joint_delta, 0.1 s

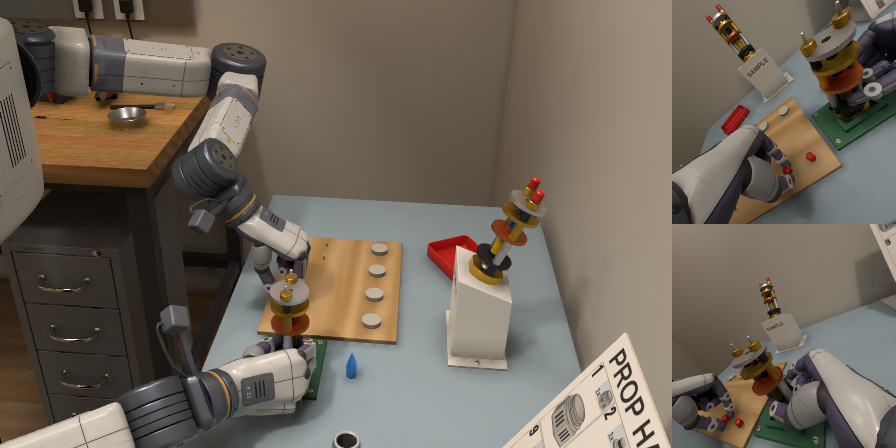R joints 19 49 -37 106 93 -18 28, 539 -107 864, 5 93 -36, 99 -1 12, 7, tips 22 31 124, 17 63 125, 6 43 72, -10 40 64, -21 39 58. L joints 78 29 -95 116 38 -85 92, 506 37 843, 2 0 -100, -100 0 -2, 0, tips 14 -36 124, 17 -57 126, 7 -45 63, -10 -43 56, -22 -42 51. Torso joints 629. Base. Camera 677 -840 1475, -9 86 -50, 99 11 1

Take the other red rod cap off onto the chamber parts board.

R501496492489494494499501t493499500i498501500m500500500r500500500l500500499 L499499500495501503498501t500502500i500498500m500500500r500501500l500500500 T499 B500500500
